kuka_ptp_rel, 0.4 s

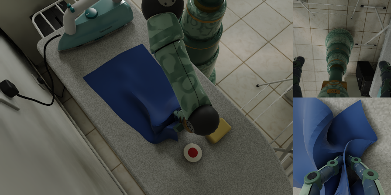R joints 57 67 -73 57 -94 86 169, 316 -475 917, -29 4 -96, 96 1 -29, 0, tips 0 -2 97, 0 6 100. L joints 110 14 -78 89 -72 106 -11, 357 -25 1234, 0 0 -100, 0 -100 0, 83, tips 0 50 96, 0 -49 97. Torso joints 476. Camera 383 -651 1533, -27 23 -94, 63 77 1

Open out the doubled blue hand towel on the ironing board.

R: PTP_REL {A1 -2.87, A2 2.14, A3 -0.22, A4 3.74, A5 1.58, A6 -2.21, A7 1.24}
L: PTP_REL {A1 -0.02, A2 -0.01, A3 -0.02, A4 -0.08, A5 -0.03, A6 0.00, A7 -0.08}
